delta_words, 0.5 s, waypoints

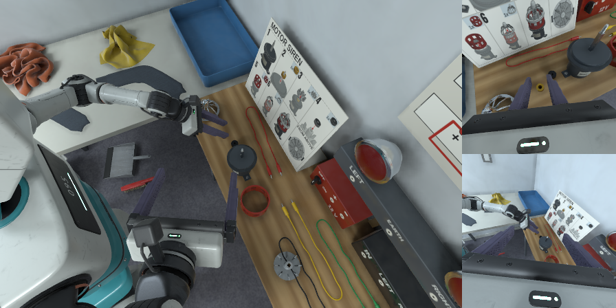R -74 467 170, 7 51 86, 100 -1 -8, 128. L -42 811 483, 70 71 7, 10 0 -99, 40. Camera 865, -2 90 43, 100 2 0

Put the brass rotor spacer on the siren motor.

R right 0 L down 34 away 1 tipaway 0
